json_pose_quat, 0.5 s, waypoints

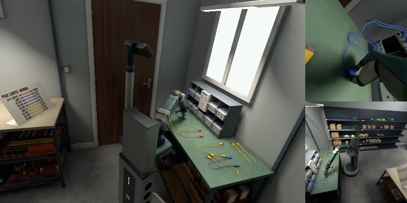R 750 243 16, 21 -23 -95, 75 66 1, 3, tips 16 31 124, 16 56 125, 7 43 67. Base. Camera -661 -653 918, 64 64 -41, 74 -67 10
{"arm": {"position": [0.750, 0.243, 0.016], "rotation": [0.143, 0.405, 0.901, -0.061], "gripper": 0.003, "thumb": [0.016, 0.031, 0.124], "index": [0.016, 0.056, 0.125], "middle": [0.007, 0.043, 0.067]}, "base": [0.000, 0.000, 0.000]}

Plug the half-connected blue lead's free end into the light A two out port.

{"arm": {"position": [0.748, 0.243, 0.014], "rotation": [0.352, 0.192, 0.910, -0.105], "gripper": 0.000, "thumb": [0.016, 0.038, 0.122], "index": [0.017, 0.051, 0.124]}}
